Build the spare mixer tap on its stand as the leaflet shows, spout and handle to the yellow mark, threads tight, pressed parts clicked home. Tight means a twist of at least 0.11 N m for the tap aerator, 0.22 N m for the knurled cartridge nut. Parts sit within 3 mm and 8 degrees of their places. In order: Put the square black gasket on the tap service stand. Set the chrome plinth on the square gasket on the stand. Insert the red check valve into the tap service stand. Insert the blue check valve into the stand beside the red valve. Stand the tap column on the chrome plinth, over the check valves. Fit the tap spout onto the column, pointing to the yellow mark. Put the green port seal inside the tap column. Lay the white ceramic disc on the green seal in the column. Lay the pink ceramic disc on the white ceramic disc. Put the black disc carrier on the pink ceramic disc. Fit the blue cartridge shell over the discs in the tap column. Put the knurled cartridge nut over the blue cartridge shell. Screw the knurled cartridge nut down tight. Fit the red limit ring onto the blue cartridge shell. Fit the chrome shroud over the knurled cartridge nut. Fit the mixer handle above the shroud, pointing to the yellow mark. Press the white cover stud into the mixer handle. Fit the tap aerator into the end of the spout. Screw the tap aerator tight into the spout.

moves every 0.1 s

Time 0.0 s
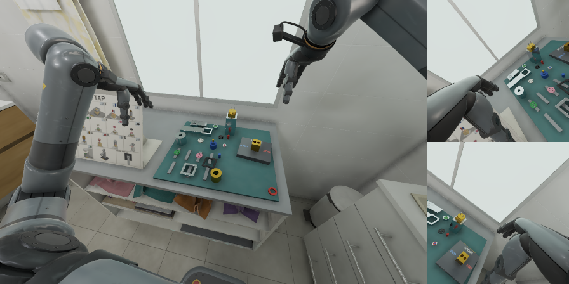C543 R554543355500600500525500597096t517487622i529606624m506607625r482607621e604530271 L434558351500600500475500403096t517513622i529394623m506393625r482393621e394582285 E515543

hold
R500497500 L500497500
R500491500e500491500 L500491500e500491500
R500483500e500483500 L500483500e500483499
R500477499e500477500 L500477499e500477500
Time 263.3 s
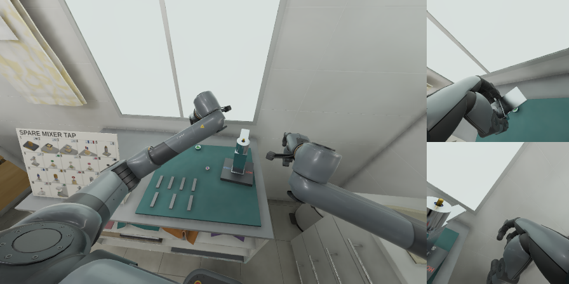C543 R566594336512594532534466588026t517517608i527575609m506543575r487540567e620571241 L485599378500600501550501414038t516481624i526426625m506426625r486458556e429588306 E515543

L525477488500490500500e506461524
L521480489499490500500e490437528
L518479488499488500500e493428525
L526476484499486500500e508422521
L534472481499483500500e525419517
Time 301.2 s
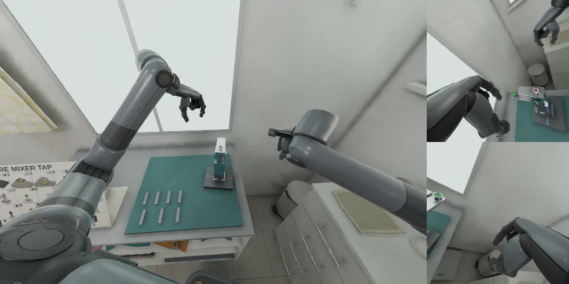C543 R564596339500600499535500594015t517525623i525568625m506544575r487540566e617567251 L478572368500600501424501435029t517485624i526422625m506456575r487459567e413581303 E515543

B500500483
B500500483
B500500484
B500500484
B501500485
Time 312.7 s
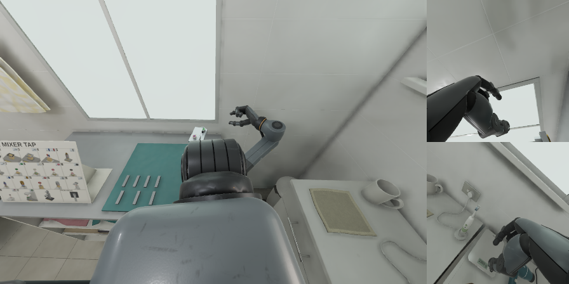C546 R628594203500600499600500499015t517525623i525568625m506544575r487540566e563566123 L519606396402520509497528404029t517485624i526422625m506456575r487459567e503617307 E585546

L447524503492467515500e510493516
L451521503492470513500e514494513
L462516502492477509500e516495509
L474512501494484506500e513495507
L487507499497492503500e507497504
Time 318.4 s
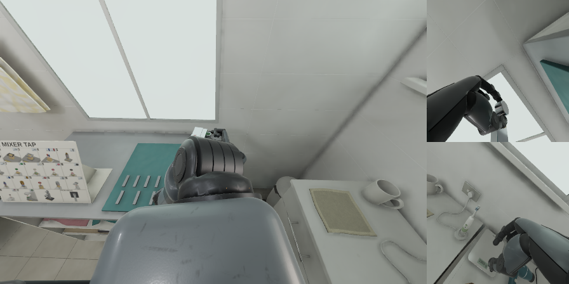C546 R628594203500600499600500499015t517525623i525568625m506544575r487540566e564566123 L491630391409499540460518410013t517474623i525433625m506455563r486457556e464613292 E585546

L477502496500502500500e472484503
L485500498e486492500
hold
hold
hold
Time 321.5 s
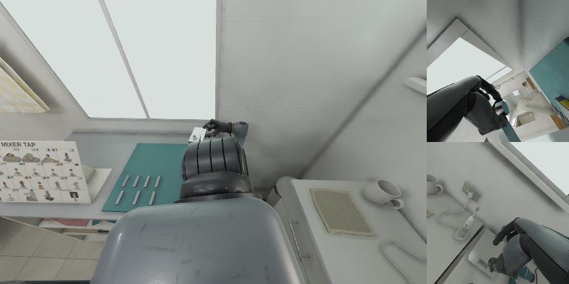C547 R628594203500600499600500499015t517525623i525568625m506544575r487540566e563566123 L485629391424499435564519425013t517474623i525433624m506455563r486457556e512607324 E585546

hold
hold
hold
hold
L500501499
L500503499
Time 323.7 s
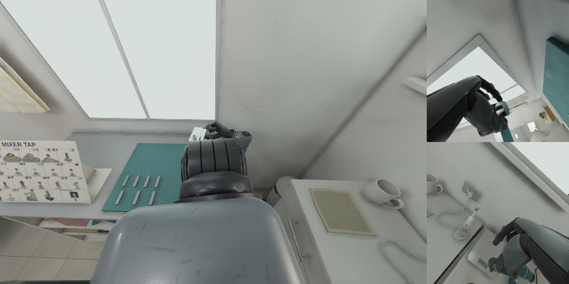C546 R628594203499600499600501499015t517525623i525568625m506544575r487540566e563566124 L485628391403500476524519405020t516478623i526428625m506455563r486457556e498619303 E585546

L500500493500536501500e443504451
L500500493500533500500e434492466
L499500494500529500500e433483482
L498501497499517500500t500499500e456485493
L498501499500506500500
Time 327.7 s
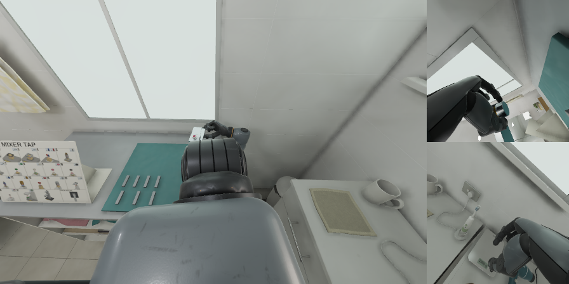C546 R628594203499600499600501499015t517525623i525568625m506544575r487540566e563566123 L483628392406500465534518408020t516478623i526429625m506455563r487458557e501617307 E585546

L501500493500536501500t500502500
L500500493500535501500e443501455
L499500494500532500500e436491468
L498500495500527500500t500499500e438484480
L498501497500516500500e461487491
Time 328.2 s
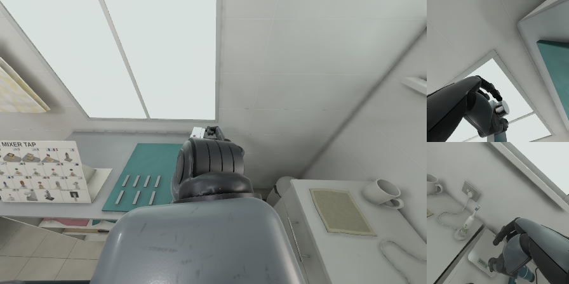C546 R628594203499600499600501499015t517525623i525568625m506544575r487540566e564566124 L483628391403499525476518405022t516480623i526427625m506455563r487458557e472617286 E585546

L499501500500506500500
Lm500500501r500500501
Lt500501500m500501505r500501505
Lm500502507r500502506
Lm500501508r500502506
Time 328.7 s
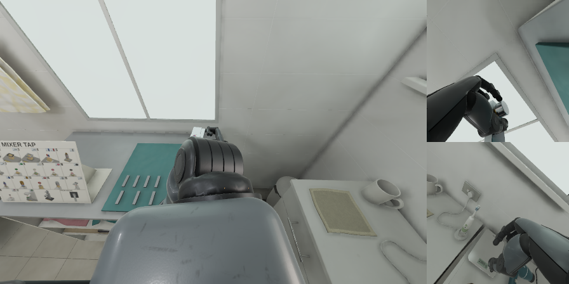C546 R628594203500600499600500499015t517525623i525568625m506544575r487540566e563566123 L483628391405499530471518406022t516480623i526427625m506456568r487459561e468615285 E585546

Lt500495500i499506500m500500507r500500506
Lr500500504e498498504
L501500500500499500500i499506500e496497507
Lt500496500i499506499e496498507
L499500500500499500500t501499500i500504499
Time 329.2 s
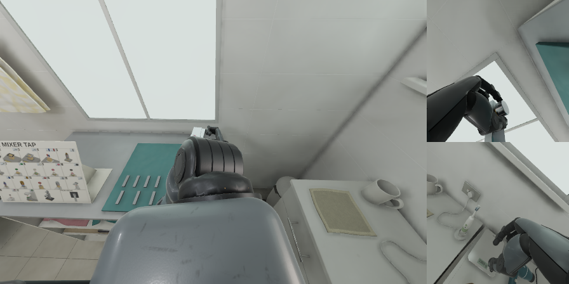C546 R628594203500600499600500499015t517525623i525568625m506544575r487540566e563566123 L483629391404499529471519406015t516476623i525432625m506456574r487460566e466615287 E585546

L500499500500499500500t501494499i499508498m500500498r500500498e496498507
L500499501500493500500t502489497i499513496m500500497r500500497e507501513
L500500503500482500500t501488497
L501500505500473500500t501487497i499514496m500500497r500500497
L501500506500467501500m500500497r500500497
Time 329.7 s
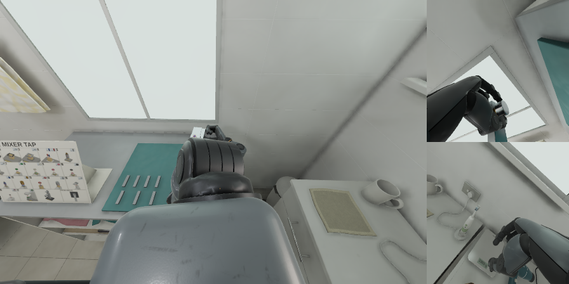C546 R628594203500600499600500499015t517525623i525568625m506544575r487540566e564566123 L483628391400499505495519402013t516475623i525434625m506456571r487460563e477617296 E585546

L501500506500465500500m500500497
L499499507500465500500m500500497r500500497e560493542
L498499506500466500500e560486540
L499499505500469499500m500500497r500499497e551477541
L500499503500478499500e531477533
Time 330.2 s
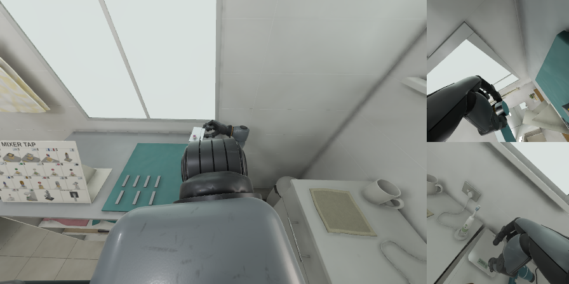C546 R628594203500600499600500499015t517525623i525568625m506544575r487540566e563566123 L483628392417499445554519418013t516475623i525434625m506456567r487460559e507611319 E585546

Lm500500497r500499498
L499499499500498499500
hold
L500500500500500500500m500499499r500499499
L500500500
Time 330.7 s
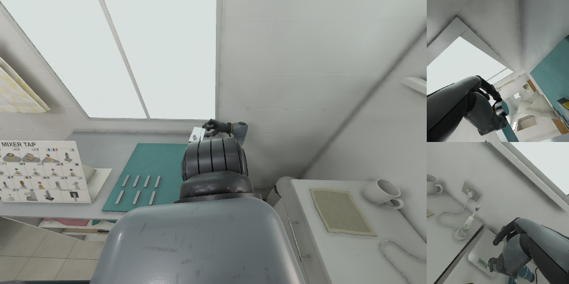C546 R628594203500600499600500499015t517525623i525568625m506544575r487540566e563566123 L483628392422499438561519423013t516475623i525434625m506456564r487459557e510608323 E585546

hold
Lt501490498i499510497r500499500
Lt501496499i500504499r500500501
L500500500500501500500t500501500i500499500r500501500
L500500500500502500500i500499500r500501500
L500500499500503500500t500502500i500498500e501504493
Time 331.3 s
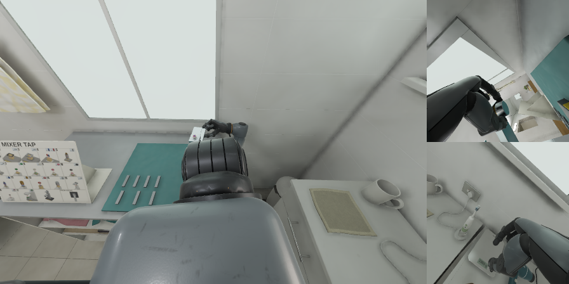C546 R628594203500600499600500499015t517525623i525568625m506544575r487540566e563566123 L483629392421499439560519422016t516477623i525432625m506455564r487458557e509609322 E585546

L500500498500511500500t500502500i500498500e495514477
L501500497500522500500t500505500i500495500m500501501r500500501
L501499495500530500500m500501505r500501505
L502499493500534500500m500500506
L501500492500535501500t501500500m500500506r500501506
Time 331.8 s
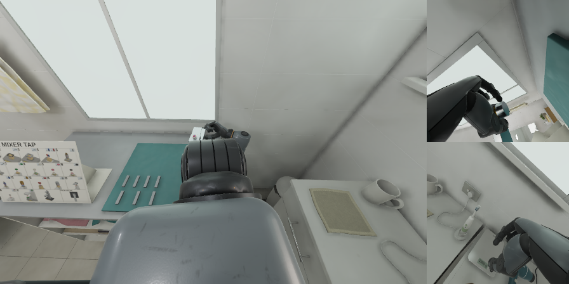C546 R628594203499600499600501499015t517525623i525568625m506544575r487540566e563566123 L483629392403500477523519404023t516481623i526428625m506456568r487459561e498619301 E585546

L500499493500535501500m500500506r500500505e442502455
L499499494500532501500m500500505r500500504e434492468
L498501495500528500500m500500504r500500503e436484480
L498501497500518500500e459487490
L499501499
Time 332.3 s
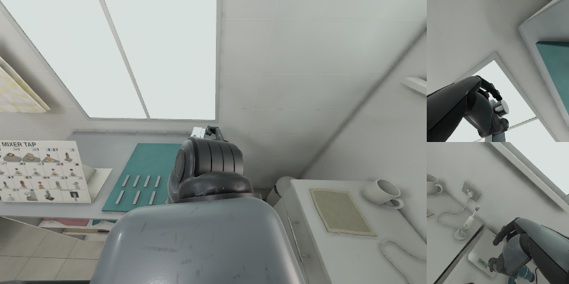C546 R628594203500600499600500499015t517525623i525568625m506544575r487540566e564566124 L483628391404499529471519406022t517481623i526427625m506456575r487460566e469616286 E585546

hold
hold
hold
hold
hold
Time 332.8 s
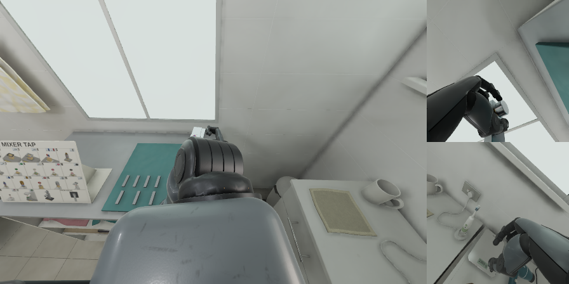C546 R628594203500600499600500499015t517525623i525568625m506544575r487540566e564566123 L483628391405499530471519406022t517481623i526427625m506456575r487460566e468615285 E585546

hold
L500500501
hold
hold
hold
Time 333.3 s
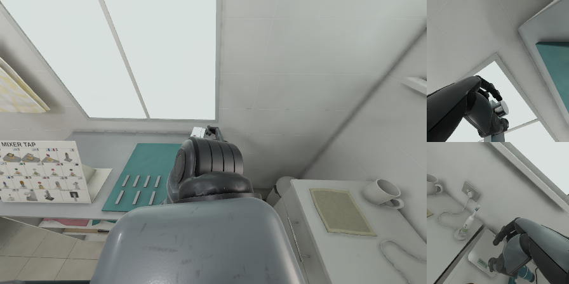C546 R628594203500600499600500499015t517525623i525568625m506544575r487540566e563566123 L483628391405499530471519406022t517481623i526427625m506456575r487460566e468615286 E585546

Lt500495500i500505500e497498503
L500499500500499500500
Li500506500e496497507
L500500500500499500500t500496500i500506500
L500500500500499500500i500501500e495497507
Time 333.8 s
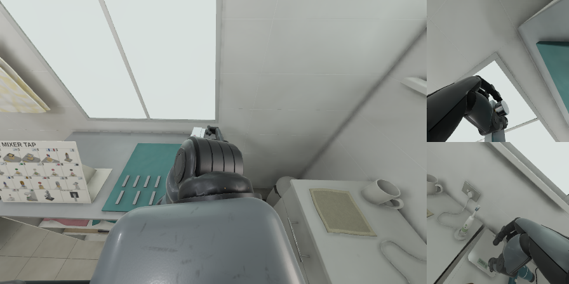C546 R628594203500600499600500499015t517525623i525568625m506544575r487540566e563566123 L483628391404499529472519406015t517476623i525432625m506456575r487460566e467615288 E585546

L500500500500497500500t500498500i500504499e498499509
L500500502500488500500t500493498i499509497m500500498r500500498e517506516
L500500505500477500500t501489497i499514496m500500497r500500497
L501500506500470500500t501488497
L501500506500466500500t501487497i499513496m500500497r500500497
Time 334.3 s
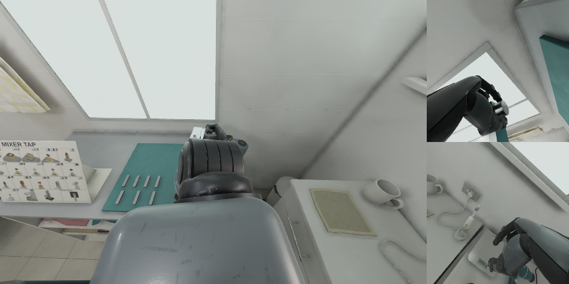C546 R628594203500600499600500499015t517525623i525568625m506544575r487540566e563566123 L483628391400499493507519402013t517475623i525434625m506456572r487460564e479617298 E585546

L500499507500465500500m500500497r500500497e559496542
L499499507500465499500m500500497e562489542
L498499506500467499500i499512497m500500497r500500497e557481541
L499500504500472499500e543475540
L500500502500484499500t502487497i499511497m500500497r500499497e523481526
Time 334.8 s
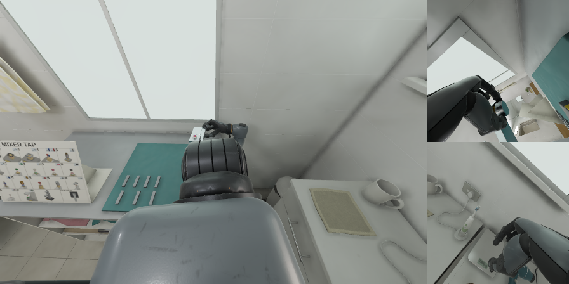C546 R628594203500600499600500499015t517525623i525568625m506544575r487540566e563566123 L483629392421499439560519422013t516476623i525435625m506456567r487460560e508610320 E585546

L500499501
hold
L500499500500500500500m500499498r500499498
hold
hold
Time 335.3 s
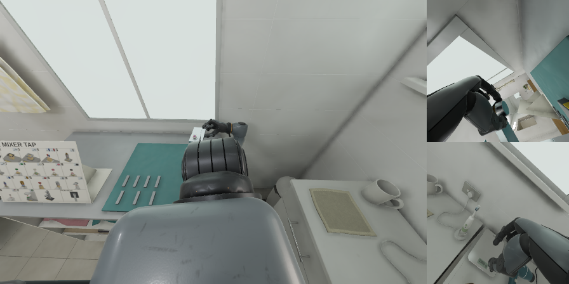C546 R628594203500600499600500499015t517525623i525568625m506544575r487540566e563566123 L483629392422499438561519423014t517476623i525435625m506455564r487458557e510608323 E585546

hold
hold
L501500500
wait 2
L501499500500501500500t501490498i499509498r500499500
Lt501497499i500503499r500499500
L501500500500501500500t500501500i500499500r500501500e504502497
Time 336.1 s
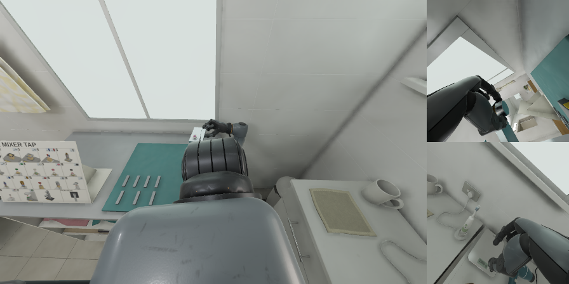C546 R628594203500600499600500499015t517525623i525568625m506544575r487540566e563566123 L483629392421499439560519422014t517476623i525434625m506455564r486457556e510609322 E585546

L502500500500503500500t500501500i500499500r500501500e504505493
L503500498500513500500t500502500i500498500e492516476
L502500496500523500500t500502500i500498500
L502499494500530500500t500505500i501494500m500500502r500500502
L501499493500534501500t500503500m500501505r500501505
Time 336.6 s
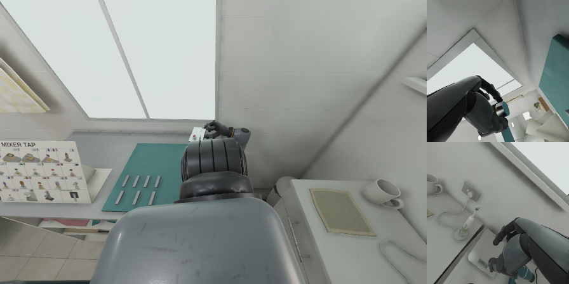C546 R628594203499600499600501499015t517525623i525568625m506544575r487540566e563566123 L484628392406500465534519408020t517479623i526431625m506455564r487458557e502617307 E585546

L501500493500535501500m500500506r500501507e448512449
L500500493500535501500i500499500m500500506r500502506e440502457
L499500494500532500500m500500506r500501505e435491468
L498501495500527500500e439484480
L498501497500516500500t500499500m500500503r500500502e462487491
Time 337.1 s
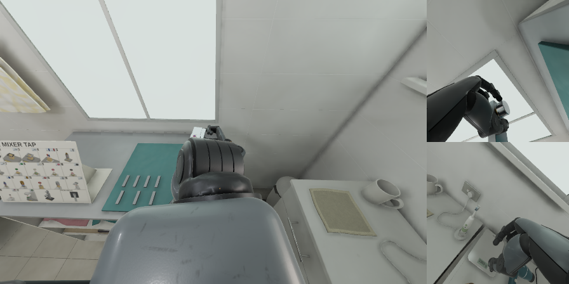C546 R628594203500600499600500499015t517525623i525568625m506544575r487540566e564566124 L484628391403499525476519405023t517481623i526427625m506456573r487460565e472617287 E585546

hold
L500500501500501501500m500500501r500500501
hold
L500500500500500500500
Lt500498500i500503500
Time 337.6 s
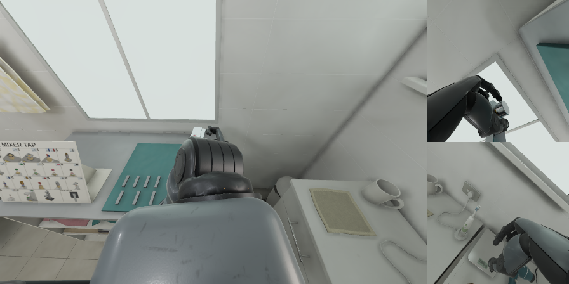C546 R628594203500600499600500499015t517525623i525568625m506544575r487540566e563566123 L484628391405499530470519406022t517481623i526427625m506456575r487460566e468615286 E585546

Lt500496500i500505500
L500500501500499500500t500496500i500506500e497499506
Lt500496500i500506500e495498509
L500500500500499500500t500496500i500506500e495497508
L499500500500499500500t500501500i500502499e497497507
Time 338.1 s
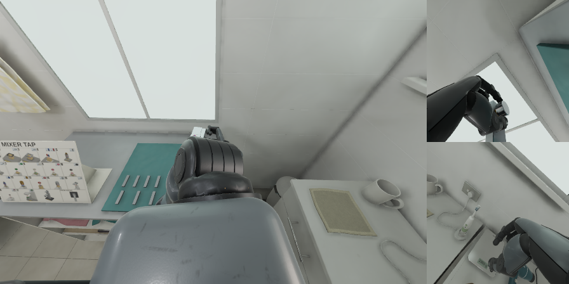C546 R628594203500600499600500499015t517525623i525568625m506544575r487540566e563566123 L484628391404499529471519406016t517477624i525433626m506456575r487460567e466614288 E585546

L499500500500497500500t500496499i499506498m500500499e501499508
L500500502500487500500t501491498i499510497m500500497r500500497e518506515
L500500504500477500500t501487497i499514496
L501500506500470500500m500500497r500500497
L500500506500466500500m500500497r500500497
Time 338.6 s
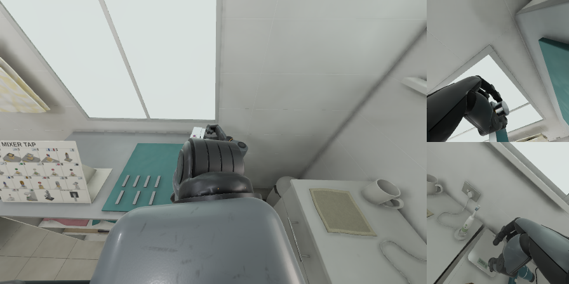C546 R628594203500600499600500499015t517525623i525568625m506544575r487540566e563566123 L484628391400499499500519402014t517475623i525434625m506456572r487460564e479617299 E585546

L499499507500464500500i499513496m500500497r500500497e559496542
L497498507500465499500m500500497r500500497e561489541
L497499505500468499500m500500497r500500497e555481539
L498500504500473499500e542475539
L499500502499484500500t502487497m500500497r500499498
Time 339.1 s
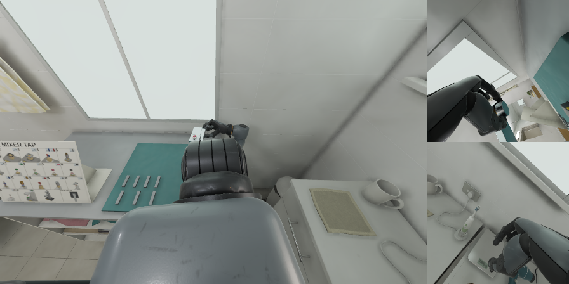C546 R628594203500600499600500499015t517525623i525568625m506544575r487540566e563566123 L483628392419499441557519420014t516476623i525435625m506456567r487460559e508610321 E585546

L500499500499495500500
L500499499
Lm500499498r500499499
hold
hold
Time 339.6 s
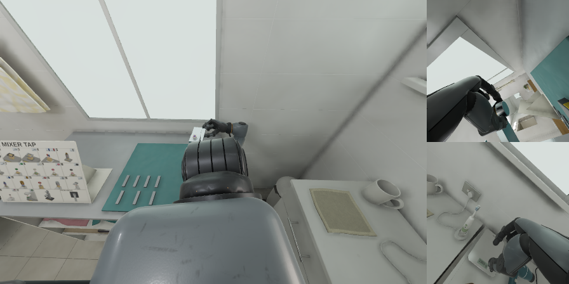C546 R628594203500600499600500499015t517525623i525568625m506544575r487540566e563566123 L484628392422499438561519423014t517476623i525435625m506455564r487458558e510608323 E585546

L500500500500501500500t501494499i500506499
Lt501500500i500501500m500501501r500501501
L500499499500501500500t500501500i500499500e503502496
L500500499500503500500t500502500i500499500e503505491
L501500498500513500500t500502500i500498500
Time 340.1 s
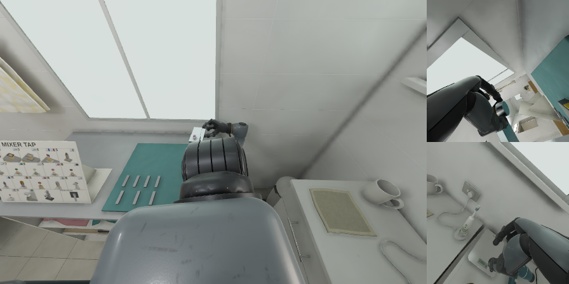C546 R628594203500600499600500499015t517525623i525568625m506544575r487540566e563566123 L484628392420499440559519421017t517477623i525433625m506456565r487459558e511609321 E585546

L502500496500523500500t500503500i500498500
L502499494500530500500t500504500i500497500
L501499493500534500500t500502500i500496500m500500502r500500501e455520448
L501500493500535501500m500500506r500500504
L500500493500535501500t500499500e442502455
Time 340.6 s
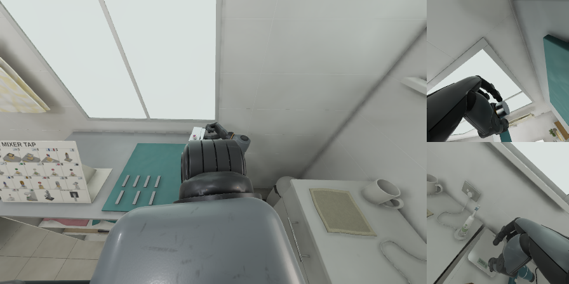C546 R628594203499600499600501499015t517525623i525568625m506544575r487540566e563566124 L484628392400499491509519402022t517481623i526429625m506456567r487459560e491620296 E585546

L499500494500532500500e436491468
L498500495500527500500m500500501e438484481
L499501497500517500500e461487491
hold
hold
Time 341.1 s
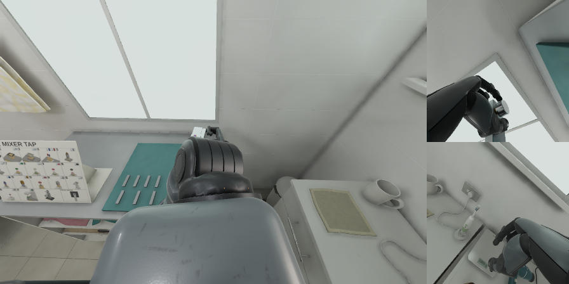C546 R628594203500600499600500499015t517525623i525568625m506544575r487540566e564566124 L484628391405500530470518406022t517480623i526428625m506456570r487459562e468615286 E585546

Li500499500m500500502r500500502
Lm500500503r500500503
Lm500500503r500500503
L498499500m500500503r500500502
L499500500r500500502
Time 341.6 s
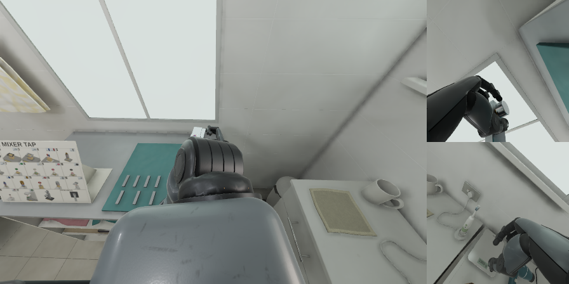C546 R628594203500600499600500499015t517525623i525568625m506544575r487540566e564566123 L484628391405499530470519406022t517480623i526427625m506456574r487459565e468615286 E585546

hold
hold
hold
Lt500498500i500503500
L499500500500499500500t500496500i500505500e496498505
Lt500496500i500506500e494497508
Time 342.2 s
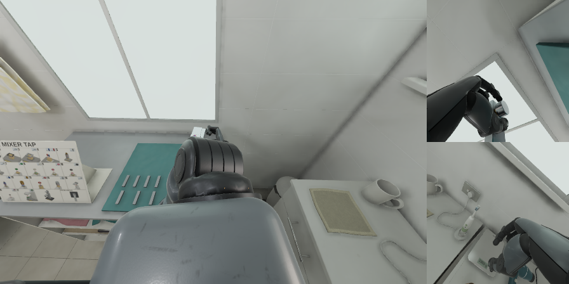C546 R628594203500600499600500499015t517525623i525568625m506544575r487540566e563566123 L483628391404499529471519406019t517479623i526429625m506456575r487459567e467615287 E585546

L500499500500499500500t500496500i500506500
L500500500500499500500i500506500e497497507
L500500500500497500500t500501500i500502499e499498510
L500500502500488500500t500496499i499506498m500500499r500500499e517505516
L500500504500477500500t500491498i499511497m500500497r500500497
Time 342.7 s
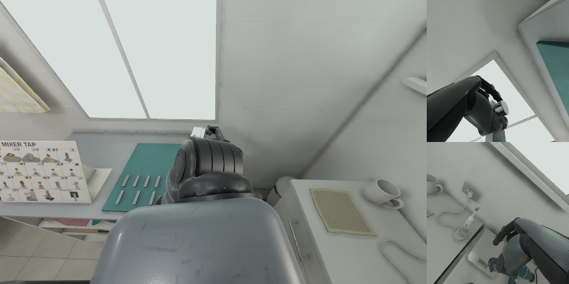C546 R628594203500600499600500499015t517525623i525568625m506544575r487540566e564566124 L483628391402499521479519404015t517477623i525433625m506456575r487459567e469615292 E585546

L501500506500469500500t501488497i499514496
L501500507500466500500m500500497r500500497
L499499507500465500500t502488497i499513496m500500497r500500497e558496542
L498498506500465500500m500500497r500500497e561489541
L498499505500467499500t502487498m500500497r500500497e557482540
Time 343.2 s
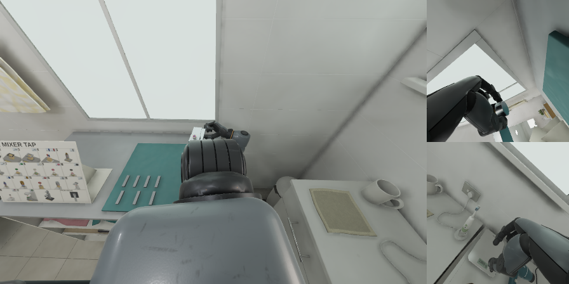C546 R628594203500600499600500499015t517525623i525568625m506544575r487540566e563566123 L483628392408499460539519410014t517476623i525435625m506456569r487459562e498615312 E585546

L499500504500472499500m500500497r500500497e543476540
L500500502500484499500e522482526
L500499501m500500497r500499497
L499499500
hold
